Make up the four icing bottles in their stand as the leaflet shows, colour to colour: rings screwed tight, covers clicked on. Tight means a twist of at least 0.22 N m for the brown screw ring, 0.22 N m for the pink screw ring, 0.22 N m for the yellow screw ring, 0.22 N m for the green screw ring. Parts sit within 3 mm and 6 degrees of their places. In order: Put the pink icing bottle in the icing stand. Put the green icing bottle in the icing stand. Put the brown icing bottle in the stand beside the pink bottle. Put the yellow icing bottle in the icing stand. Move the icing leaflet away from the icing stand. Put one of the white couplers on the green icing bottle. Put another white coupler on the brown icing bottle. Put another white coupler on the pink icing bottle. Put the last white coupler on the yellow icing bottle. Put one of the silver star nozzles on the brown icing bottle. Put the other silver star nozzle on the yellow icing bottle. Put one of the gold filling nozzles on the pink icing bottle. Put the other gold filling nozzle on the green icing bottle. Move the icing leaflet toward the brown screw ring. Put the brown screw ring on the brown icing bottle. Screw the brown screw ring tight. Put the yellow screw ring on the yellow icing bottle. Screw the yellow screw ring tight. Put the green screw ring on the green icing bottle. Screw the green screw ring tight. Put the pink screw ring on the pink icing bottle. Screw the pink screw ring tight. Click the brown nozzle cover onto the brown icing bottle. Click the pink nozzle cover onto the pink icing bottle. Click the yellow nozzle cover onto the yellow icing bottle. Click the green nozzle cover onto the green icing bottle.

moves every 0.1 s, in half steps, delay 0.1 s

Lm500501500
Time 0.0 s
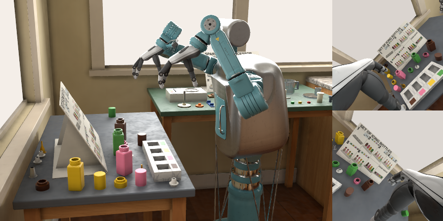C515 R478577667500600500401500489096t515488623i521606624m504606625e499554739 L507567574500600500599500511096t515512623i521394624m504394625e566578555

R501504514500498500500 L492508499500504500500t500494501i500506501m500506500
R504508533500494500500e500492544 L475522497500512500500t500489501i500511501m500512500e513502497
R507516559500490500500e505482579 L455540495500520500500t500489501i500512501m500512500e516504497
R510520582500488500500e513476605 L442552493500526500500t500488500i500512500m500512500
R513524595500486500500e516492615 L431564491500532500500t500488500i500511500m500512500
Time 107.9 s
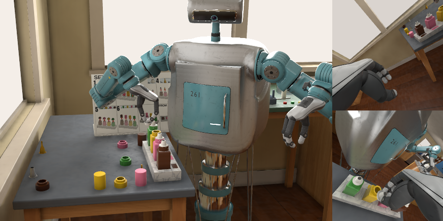C515 R484607599499600500600501493005t516534624i521560625m505549624e431597648 L594599520500600500587500549031t515476624i521430625m504430625e655595570

R522526505t501508498
R508522501i500491497m500501501
hold
R500504500
hold
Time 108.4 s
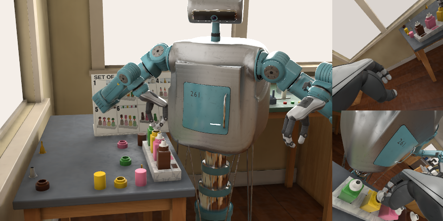C515 R488612600499600500600501499006t515534624i522559625m504550625e433600648 L594599521500600500587500549031t515476624i521430625m504430625e655595570

hold
hold
R497500500500498500500
R496502498
R497506497
R499508498
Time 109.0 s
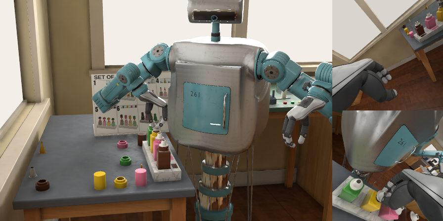C515 R488612600499600500600501499006t515534624i522559625m505550625e433600648 L594599520500600500587500549031t515476624i521430625m504430625e655595570

R500510500
R500510500
R500510500
R500508500
R500506500t503509498
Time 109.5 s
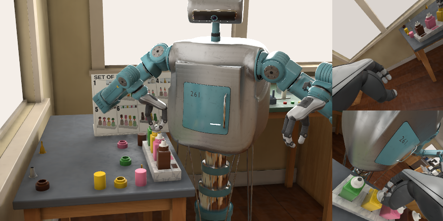C515 R488615600499600500600501499006t515534624i522559625m505550625e433601650 L594599521500600500587500549031t515476624i521430625m504430625e655595570

hold
Rt503510497i499491497m500499500
Rt503512496i498490496m500499499
R500500500t503513496i498489496
hold
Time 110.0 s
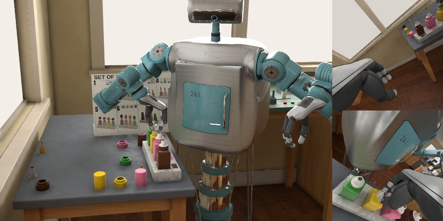C515 R488615600499600500600501499006t516534624i521559625m504550624e433601650 L594599521500600500587500549031t515476624i521430625m504430625e655595570

hold
hold
R500502500500502500500t502511497i500491497
Rt501505499i500496499
R500502500500502500500t500499500i500501500
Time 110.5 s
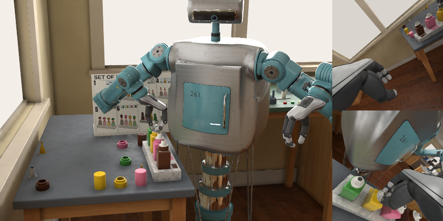C515 R488615600499600500600501499006t516533624i521559625m504549624e433601650 L594599521500600500587500549031t515476624i521430625m504430625e655595570

R500502500500504500500t500499500m500501500
R500500500t500498500i500502500m500503500
R500496500t500498500i500502500m500504500
R499480498t500496500i500504500m500506501
R495464497t500491500i500510500m500515501
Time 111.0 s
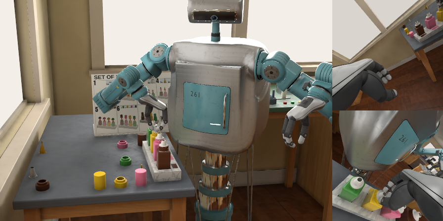C515 R488613600499600500600501497014t516530625i521563625m504554624e433600649 L594599521500600500587500549031t515476624i521430625m504430625e655595570

R486464486500502500500t500491500i500510500m500513500
R473476473t500494500i500506500m500513500e485474484
R455494457502504499500m500508501e481468492
R442510444502506499500m500505501
R432524435500506500500
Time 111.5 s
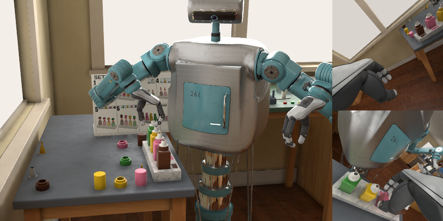C515 R478609591500600501600500494035t516521625i521572625m504571625e429594645 L594599521500600500587500549031t515476624i521430625m504430625e655595570

R426532428498506501500
R425538427498508501500
R425542430498508501500t500501500
R425542430498506501500
R426542428498506501500
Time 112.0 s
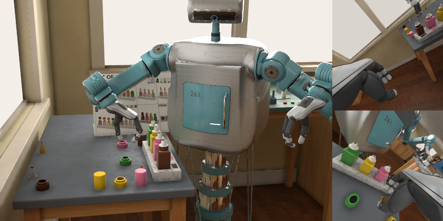C515 R458619572501600501599499488035t516522625i521572625m504572626e431593637 L594599521500600500587500549031t515476624i521430625m504430625e655595570

R429542429498506501500
R433544433498506501500
R442544444498506501500
R455542457500506503500
R473538473
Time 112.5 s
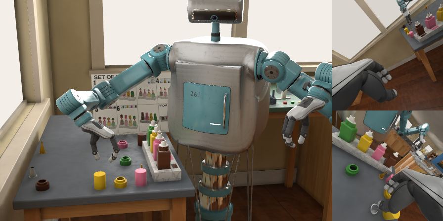C515 R442631556501600501598499482035t516522625i521572625m504572626e436589623 L594599520500600500587500549031t515476624i521430625m504430625e655595570

R489532486
R496520495498502501500
hold
hold
hold
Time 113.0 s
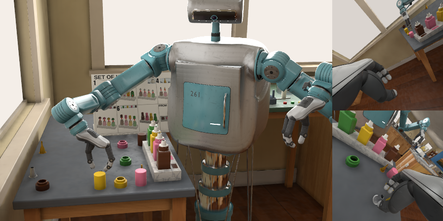C515 R440635554501600500598499481035t516522625i521572625m504572626e437589621 L594599521500600500587500549031t515476624i521430625m504430625e655595570

R502512499498498501500
R503524497
R503532497
R502530499
R502524499
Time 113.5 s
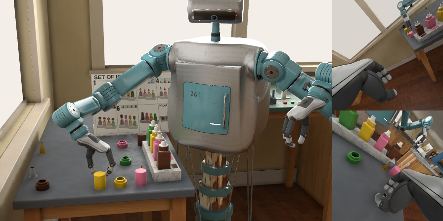C515 R441641554500600500598500482035t516522625i521572625m504572626e438591620 L594599520500600500587500549031t515476624i521430625m504430625e655595570

R500518500
R500510500
hold
hold
R500500500t499503500i500497500m500497500
R500502500t499506500i500495500m500495500
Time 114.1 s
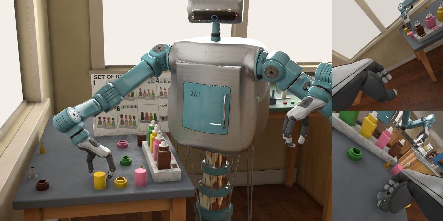C515 R441643554500600500598500482034t515523625i521571625m504571626e439591620 L594599521500600500587500549031t515476624i521430625m504430625e655595570

R500504500i500495500m500494500
Rt500505500i500495500m500494500
R501502502t500505500i500495500m500494500
R501502502t500505500i500495500m500494500
R500502500t500505500i500495500m500494500
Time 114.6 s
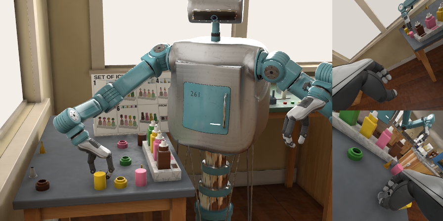C515 R441644554500600500598500482016t515531625i521563625m504561626e439592620 L594599521500600500587500549031t515476624i521430625m504430625e655595570

Rt500503500i500495500m500494500
Rt500502499i500498499m500499499
Rt501507497i500496498m500499498
R500498500t501513496i500494498m500498498
R503480500t501515496i500492498m500496499
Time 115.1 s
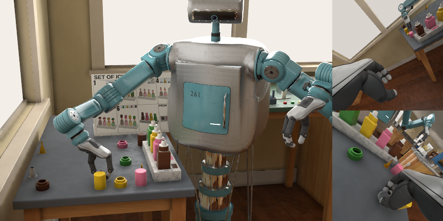C515 R441644554500600500598500482012t515533624i521562625m504559625e439592620 L594599520500600500587500549031t515476624i521430625m504430625e655595570

R506458501t501513496i499491497
R514444504m500496498
R527438504t501511497i499490497
R545436508
R559436509
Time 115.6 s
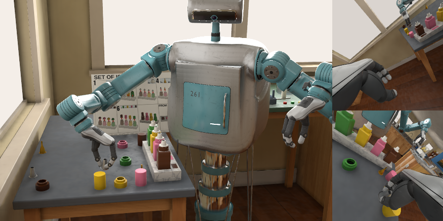C515 R449628555500600500598500482011t515534624i521561626m504558625e436591623 L594599520500600500587500549031t515476624i521430625m504430625e655595570

R574438512e493500511
R585440513
R592446515
R595452516502500499500
R597454514
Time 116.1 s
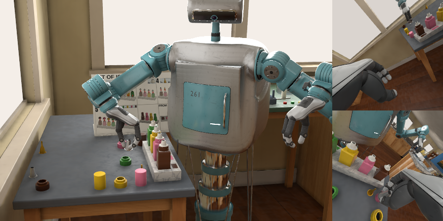C515 R470614559499600500598501482011t515534624i522561626m504558625e437592624 L594599521500600500587500549031t515476624i521430625m504430625e655595570

R595458513
R588464514
R577474512
R562490509
R543504506
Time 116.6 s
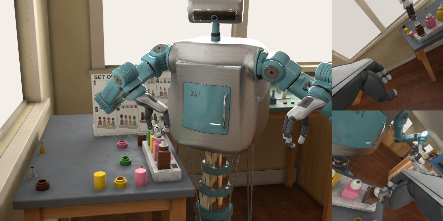C515 R492606562499600500598501482011t515534624i522561626m504558625e442593618 L594599521500600500587500549031t515476624i521430625m504430625e655595570

R523514502
R508518501
R501514502
hold
hold
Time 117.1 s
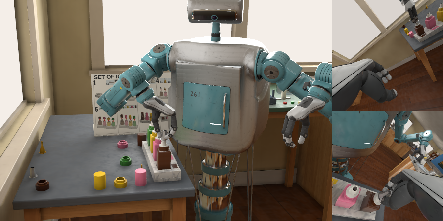C515 R495609562500600500598500482011t515534624i522561626m504558625e443595618 L594599521500600500587500549031t515476624i521430625m504430625e655595570

hold
R499500498
R497500497
R497504497
R500508500
R500510500
R500510500
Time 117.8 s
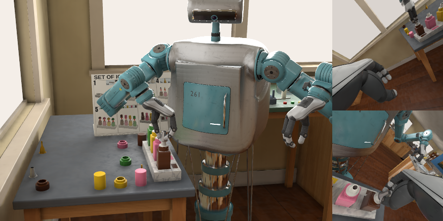C515 R495610562500600500598500482011t515534624i522561626m504558625e443595619 L594599520500600500587500549031t515476624i521430625m504430625e655595570

R500512500
R500512500
R500512500
R500512500
R500508500
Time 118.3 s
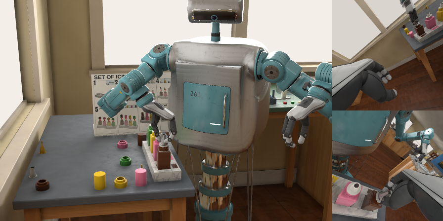C515 R495613562500600500598500482011t515534624i522561626m504558625e443597620 L594599521500600500587500549031t515476624i521430625m504430625e655595570

R500504500
Rt501512496m501498499
hold
hold
Rt500506498i499495498m500499500
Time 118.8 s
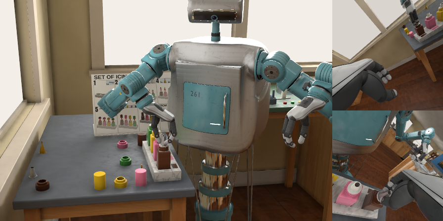C515 R495614562500600500598500482011t515534624i522561626m504558625e443597620 L594599521500600500587500549031t515476624i521430625m504430625e655595570

R500502500501502502500t500500501i499500500m499500500
R500502500501504502500t500499500i500501500m500501500
Rt500499500i500502500m500502500
R500500500t500498499i500502500m500503500
R500494500t500498500i500503500m500503500
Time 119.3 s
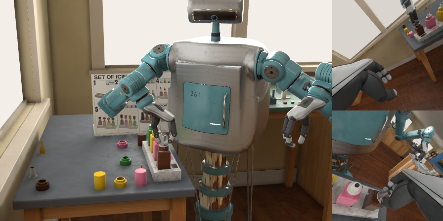C515 R495614562499600501598501480016t515531625i521563626m504560625e443597620 L594599521500600500587500549031t515476624i521430625m504430625e655595570

R500476500t500492500i500508500m500509500
R500458500499502498500t500491500m500510500
R493452501497504500500
R483454501498508501500
R464464501496512501500
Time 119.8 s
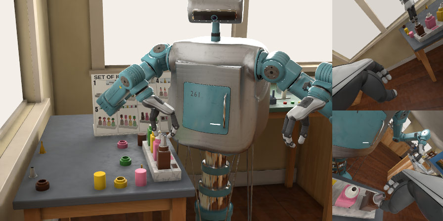C515 R493606562499600499598500478034t515522624i521571626m504571625e441593618 L594599520500600500587500549031t515476624i521430625m504430625e655595570

R444478501496516501500
R423496500494520502500
R409508499493522503500
R400518501493524503500
R398524501493524503500
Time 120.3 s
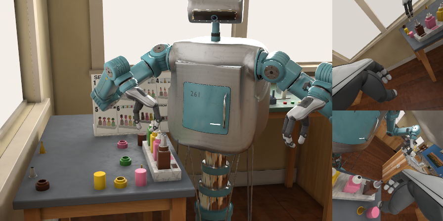C515 R475603562497600494592500461035t515522624i521572626m504571625e433591630 L594599521500600500587500549031t515476624i521430625m504430625e655595570

R398526501493524503500
R399526499492526506500
R399528499492526506500
R396528499492526506500
R398528498492526506500
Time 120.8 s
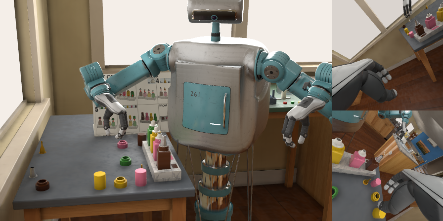C515 R447610562491599488580500441035t515522624i521572626m504571625e428591644 L594599521500600500587500549031t515476624i521430625m504430625e655595570

R401528498492526506500
R399526499493526508500
R396528499495526507500
R398528498493526508500
R399528499493526508500
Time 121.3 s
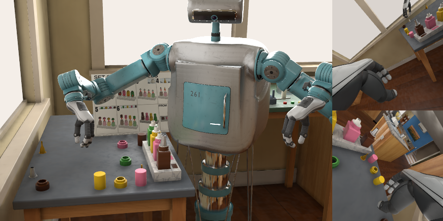C515 R419617561483598486564500423035t515522624i521572626m504571625e427591650 L594599521500600500587500549031t515476624i521430625m504430625e655595570

R400528501495524509500
R402530500495524509500
R405532497496526508500
R409532496496524508500
R423534498496520508500
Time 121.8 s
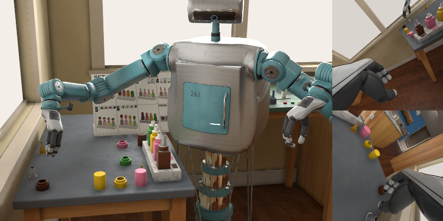C515 R391626561473595487544500410035t515522624i521572626m504571625e427590647 L594599521500600500587500549031t515476624i521430625m504430625e655595570

R442536498496518508500
R465534498497512505500
R486528496500506503500
R496516498
hold
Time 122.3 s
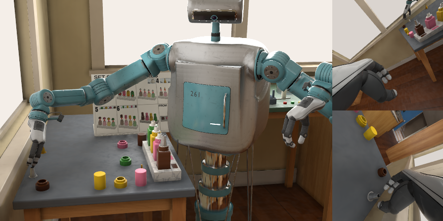C515 R380634561468594489534500406035t515522624i521572626m504571625e428591644 L594599521500600500587500549031t515476624i521430625m504430625e655595570

R500502500
hold
R502502499
R502512499498502501500
R504526499
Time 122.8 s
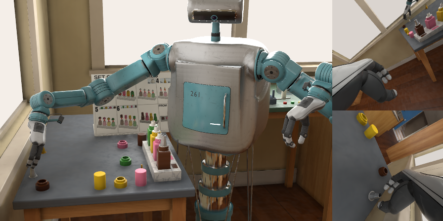C515 R380636561467594489533500406035t515522624i521572626m504571625e428591644 L594599520500600500587500549031t515476624i521430625m504430625e655595570

R503534500
R500534500
R502528499
R500518500
R500508500
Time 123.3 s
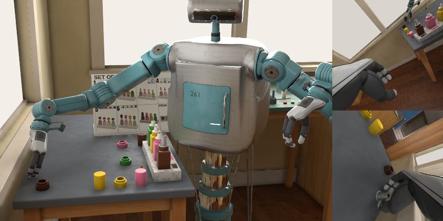C515 R380643561467594488533500406035t515522624i521572626m504571625e430594643 L594599520500600500587500549031t515476624i521430625m504430625e655595570

R500504500
hold
hold
Rt500504500i500496500m500498501
Rt500506500i500494500m500496501
R500502500i500494500m500495500
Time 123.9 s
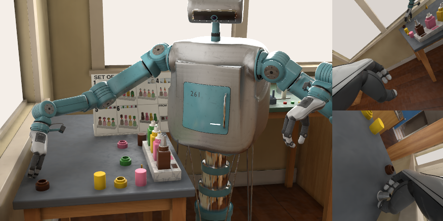C515 R380644561467594488533500406032t515523624i521569626m504571625e430594643 L594599521500600500587500549031t515476624i521430625m504430625e655595570

Rt500505500i500494500m500494500
R500502500t500504500i500494500m500494500
R500502500t500504500i500494500m500495500
Rt500504500i500494500m500494500
Rt500499500i500499500m500494500
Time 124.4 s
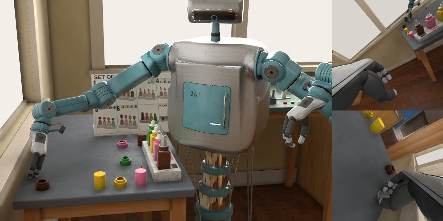C515 R380644561467594488533500406017t515530624i521561626m504562626e430594643 L594599521500600500587500549031t515476624i521430625m504430625e655595570

Rm500494500
Rm500494500
Rm500494500
Rt501504499i500496499m500499499
Rt501509498i499493498m500500498
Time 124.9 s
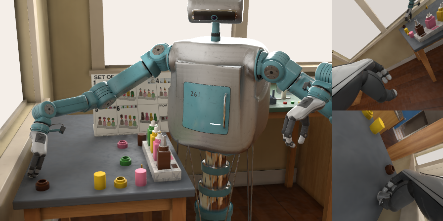C515 R380644561467594489533500406014t515528625i521560626m504553626e430594643 L594599521500600500587500549031t515476624i521430625m504430625e655595570

Rt501509498
Rt501507499i499495499
hold
Rt501508498i500494498
R500498500t501510497i500492497m501498499
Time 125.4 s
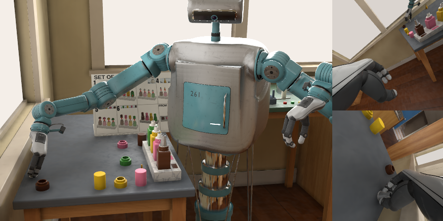C515 R380644561467594488533500406012t515530624i521560626m504555625e430594643 L594599521500600500587500549031t515476624i521430625m504430625e655595570

R500484500499498498500
R504468502499492498500
R520460509500484500500m500498500
R542460517500474500500
R563460526502464499500t502511497i499491497
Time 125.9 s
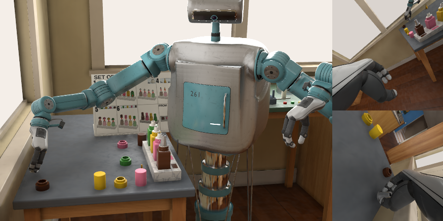C515 R384637562468594485541500409011t514531624i521559626m504554625e428593647 L594599520500600500587500549031t515476624i521430625m504430625e655595570

R578462532502458499500t502512497i499490497
R589464536500454500500t502513497m500497499
R593466538500452497500
R593470538500452497500i499489496
R591472537500452497500
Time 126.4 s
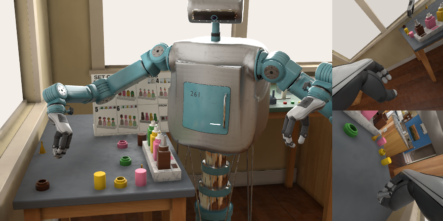C515 R406627571476594474573500432010t514531624i521560626m504554625e427593660 L594599521500600500587500549031t515476624i521430625m504430625e655595570

R590472535500452497500
R590472535502452499500
R590470535502452499500e495488517
R593470535500452497500
R593470535500452497500
